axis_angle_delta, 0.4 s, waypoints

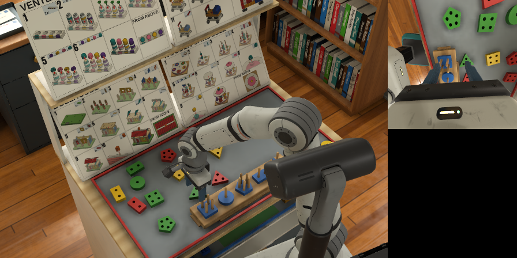R 398 227 970, 0 0 -100, 98 19 0, 62. Base. Camera -503 559 2299, 63 -24 -74, -38 -92 -3

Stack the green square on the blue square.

position: 7.0 7.7 -1.2; rotation: -0.08 0.07 -0.99 2.1
base: 0.0 0.0 0.0
